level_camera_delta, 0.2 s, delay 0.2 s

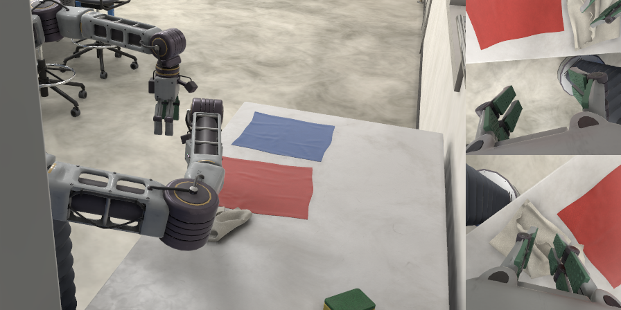R -42 808 1355, -4 100 8, 92 0 40, 33. L -147 702 1532, -1 100 0, -7 0 -100, 95. Camera 889, 2 46 89, 100 -5 0

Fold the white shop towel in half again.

R500536494503500502499 L500500500
